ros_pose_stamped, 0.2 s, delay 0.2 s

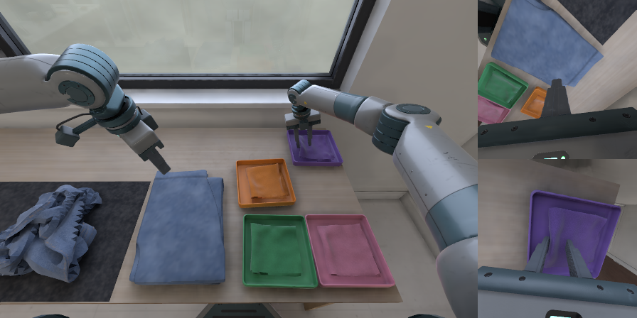R 767 -289 32, 0 -28 -96, -2 -96 28, 38. L 449 192 258, 13 -13 -98, 69 72 0, 0. Base. Head 0 49. Camera 135 0 655, 66 0 -75, 0 -100 0
right_pose: {position: {x: 0.7669, y: -0.2890, z: 0.0322}, orientation: {x: 0.990, y: -0.008, z: 0.002, w: 0.142}}
right_gripper: {position: 0.0376}
left_pose: {position: {x: 0.4493, y: 0.1919, z: 0.2582}, orientation: {x: 0.371, y: 0.924, z: -0.035, w: 0.082}}
left_gripper: {position: 0.0000}
base: {forward: 0.0000, left: 0.0000, turn_left: 0.000}
head: {pan: 0.000, tilt: 0.851}

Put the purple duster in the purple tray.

right_pose: {position: {x: 0.7672, y: -0.2862, z: 0.0340}, orientation: {x: 0.993, y: -0.008, z: 0.001, w: 0.121}}
left_pose: {position: {x: 0.4494, y: 0.1920, z: 0.2581}, orientation: {x: 0.371, y: 0.924, z: -0.034, w: 0.082}}
left_gripper: {position: 0.0003}
